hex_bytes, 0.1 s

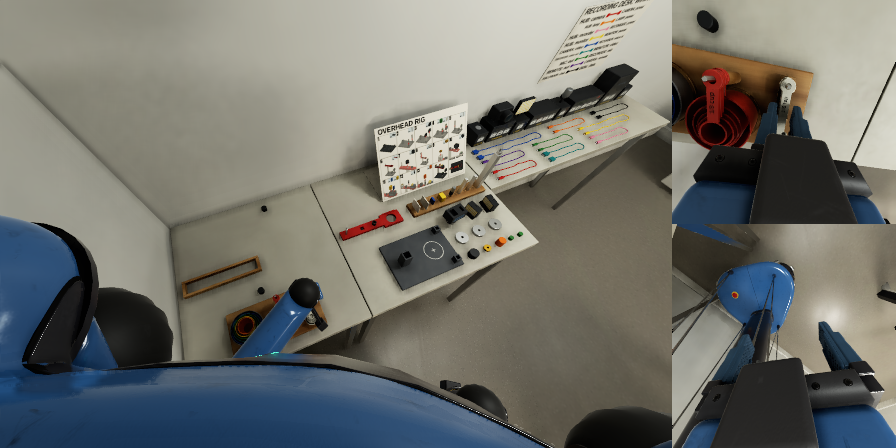R 230 753 -23, 0 100 0, 98 0 -21, 94. L -98 855 257, -10 97 24, 92 0 39, 21. Base. Head 12 58. Camera 927, 0 85 53, 100 0 0

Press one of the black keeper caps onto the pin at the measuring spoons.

8008008008008008000008138007B8800800800C6E800800800800800
